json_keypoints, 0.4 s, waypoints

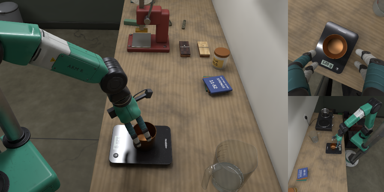R 220 449 127, 8 25 -97, 95 -32 0, 103, tips 19 -60 147, 18 59 147, -18 59 147, -18 -59 147. Camera 636 90 799, -52 50 -69, 69 73 0
{"arm": {"points": [209.4, 419.7, 242.9, 161.5, 469.3, 127.1, 277.7, 429.4, 127.1], "thumb": [18.6, -59.6, 146.9], "index": [18.4, 59.2, 146.8], "middle": [-18.4, 59.1, 146.8], "ring": [-18.4, -59.1, 146.8]}}

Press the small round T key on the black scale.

{"arm": {"points": [189.7, 346.9, 226.6, 141.3, 396.3, 110.7, 258.2, 356.2, 110.7], "thumb": [18.5, -59.7, 146.9], "index": [18.4, 59.6, 146.7], "middle": [-18.4, 58.8, 146.8], "ring": [-18.4, -59.7, 146.7]}}
